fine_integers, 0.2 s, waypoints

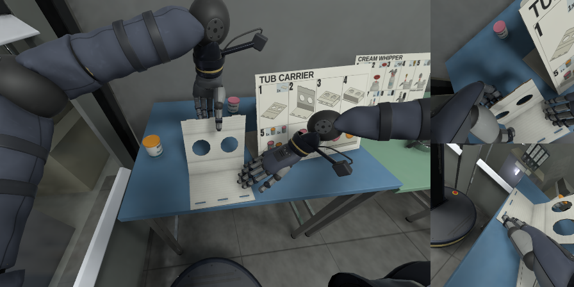R 369 -216 5, 2 -14 -99, -5 99 -14, 30, tips 55 104 74, 27 144 97, 4 153 102, -18 145 97, -39 122 87. L 464 -43 176, -47 -3 -88, -88 -6 47, 52, tips 15 -13 124, 21 -81 125, 4 -81 125, -13 -81 121, -27 -82 109. Base. Camera 129 -7 438, 70 -7 -71, -9 -100 0
36925,-21602,497,-785,31160,-2210,2985,5537,10382,7413,2679,14391,9671,424,15343,10185,-1763,14504,9726,-3939,12195,8668,46430,-4260,17602,20029,-18782,-4640,5239,1508,-1349,12427,2061,-8095,12531,382,-8081,12530,-1274,-8094,12143,-2731,-8198,10870,0,0,0

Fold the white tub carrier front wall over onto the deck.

37011,-22079,-287,-674,31206,-3251,1492,5538,10387,7406,2669,14387,9677,116,13202,12017,-1770,14510,9719,-3965,12326,8447,41387,-4609,18148,19518,-18451,-5277,5206,1521,-1326,12429,2058,-8060,12532,382,-8019,12528,-1222,-8030,12140,-2748,-8227,10841,-2,1,-4
